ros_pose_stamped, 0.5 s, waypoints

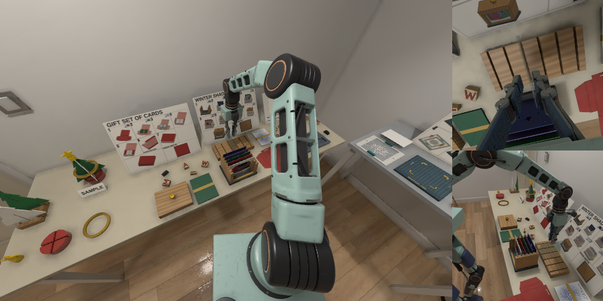R 628 74 143, 0 0 -100, 36 -93 0, 20. Base. Camera -3 131 737, 65 -3 -76, -5 -100 0
pose: {position: {x: 0.6278, y: 0.0745, z: 0.1431}, orientation: {x: 0.983, y: 0.185, z: 0.000, w: 0.001}}
gripper: {position: 0.0199}
base: {forward: 0.0000, left: 0.0000, turn_left: 0.000}

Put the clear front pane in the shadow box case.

pose: {position: {x: 0.6271, y: 0.0760, z: 0.1196}, orientation: {x: 0.983, y: 0.184, z: 0.000, w: -0.002}}
gripper: {position: 0.0200}
base: {forward: -0.0001, left: 0.0000, turn_left: 0.000}
